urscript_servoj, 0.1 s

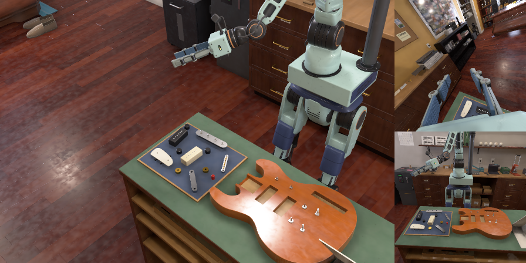R joints -9 3 -30 138 -138 36 -12, 489 -296 1218, 65 -68 -34, -76 -61 -22, 60. Torso joints 430. Base. Camera 1391 715 2097, -51 -54 -67, -68 73 -7
servoj([-0.1487, 0.0518, -0.5186, 2.4160, -2.4092, 0.6350, -0.2047])
rq_move(144)
set_torso([0.430])
set_base([0.000, 0.000, 0.0000])

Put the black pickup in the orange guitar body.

servoj([-0.0970, 0.1082, -0.5324, 2.3811, -2.6426, 0.5591, -0.0694])
rq_move(164)
